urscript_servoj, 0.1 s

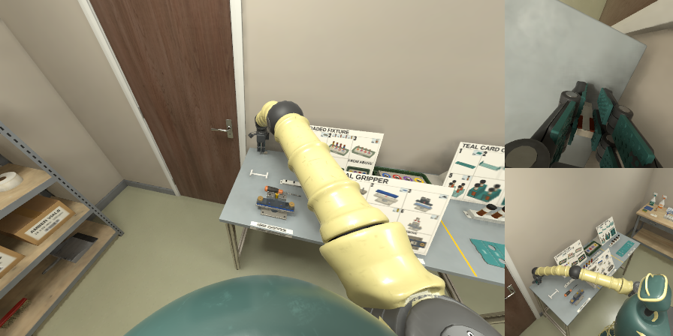R joints 100 2 -10 42 8 -52 -75, 1041 -314 48, 12 -5 -99, 92 -37 13, 17. Torso joints 776. Camera 131 -21 750, 71 -18 -68, -24 -97 0
servoj([1.7418, 0.0274, -0.1681, 0.7262, 0.1442, -0.9013, -1.3131])
rq_move(217)
set_torso([0.776])

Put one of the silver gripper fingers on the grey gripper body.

servoj([1.7725, 0.0214, -0.1671, 0.7710, 0.1432, -0.8873, -1.3131])
rq_move(255)
